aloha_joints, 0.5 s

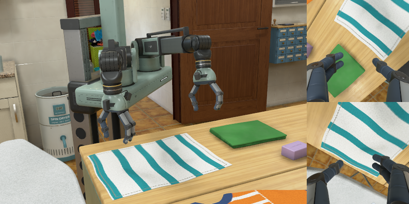R joints 62 98 154 0 -98 -54, 316 -675 972, 1 0 -100, 99 -14 1, 70, tips 0 -44 146, 12 43 147, -12 43 147. L joints -46 98 221 4 -81 38, 528 -348 989, 15 -25 -96, -98 11 -18, 69, tips 0 44 146, 12 -43 147, -12 -43 147. Torso joints 624. Camera 853 -1560 1404, -39 87 -30, 92 40 -4
[-0.801, 1.710, 0.221, 0.070, -1.422, 0.670, 0.55, 0.000, 0.044, 0.146, 0.012, -0.043, 0.147, -0.012, -0.043, 0.147, 1.088, 1.716, 0.154, 0.006, -1.711, -0.946, 0.55, 0.000, -0.044, 0.146, 0.012, 0.043, 0.147, -0.012, 0.043, 0.147, 0.624]

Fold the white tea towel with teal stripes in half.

[-0.840, 1.663, 0.250, 0.135, -1.344, 0.300, 0.55, 0.000, 0.044, 0.146, 0.012, -0.043, 0.147, -0.012, -0.043, 0.147, 1.132, 1.677, 0.168, 0.007, -1.670, -0.590, 0.56, 0.000, -0.044, 0.146, 0.012, 0.043, 0.147, -0.012, 0.043, 0.147, 0.624]
